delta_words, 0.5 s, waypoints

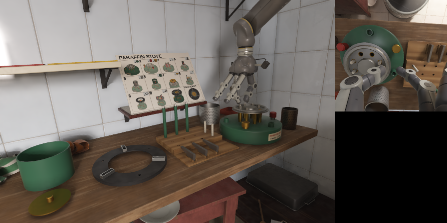R 312 166 785, -2 100 -1, -88 -2 -48, 23, tips 0 -24 176, 30 123 158, 0 22 178, -30 125 157. Base. Camera 355, -2 25 97, 100 6 0

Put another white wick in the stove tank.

R left 132 down 70 near 7 tipright 1 open 1t500500500i500502498m500500500r500500500 B500500500
